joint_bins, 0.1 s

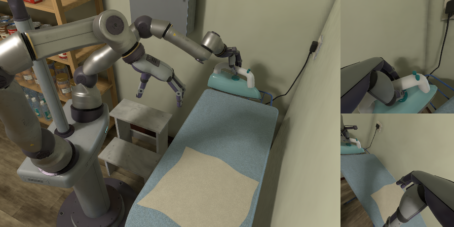R joints -41 6 97 -40 63 45, 446 -128 1188, 0 0 -100, 100 5 0, 106, tips 16 -12 136, 28 115 137, 6 116 138, -18 116 134. L joints 2 43 74 -77 42 116, 743 400 982, 41 -9 -91, -40 -91 -9, 16, tips 17 -33 136, 24 -67 139, 6 -63 137, -12 -59 133. Camera 564 -734 1670, -10 74 -67, 99 15 2

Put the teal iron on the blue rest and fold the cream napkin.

128 128 128 128 128 128 255 128 128 128 128 128 128 128 128 128 128 128 128 128 128 128 128 128 128 1 128 128 128 128 128 128 128 128 128 128 128 128
